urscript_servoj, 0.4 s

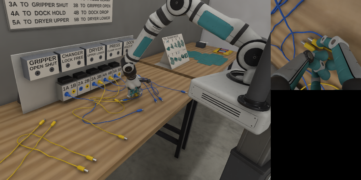R joints -25 59 91 -47 43 -11, 615 122 32, 18 -47 -86, 30 86 -41, 32, tips 0 29 99, 15 -5 147, 16 22 108, -9 13 147, 14 5 119. Torso joints 784. Base. Camera -252 791 593, 71 -54 -45, -57 -82 9
servoj([-0.4380, 1.0286, 1.5834, -0.8219, 0.7536, -0.1951])
rq_move(204)
set_thumb([0.000, 0.029, 0.099])
set_index([0.015, -0.005, 0.147])
set_middle([0.016, 0.022, 0.108])
set_ring([-0.009, 0.013, 0.147])
set_little([0.014, 0.005, 0.119])
set_torso([0.784])
set_base([0.000, 0.000, 0.0000])

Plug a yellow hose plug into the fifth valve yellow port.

servoj([-0.4336, 1.0537, 1.5731, -0.8381, 0.7415, -0.1792])
rq_move(205)
set_thumb([0.000, 0.028, 0.100])
set_ring([-0.010, 0.013, 0.147])
set_little([0.016, 0.005, 0.116])
set_base([0.000, 0.000, -0.0001])
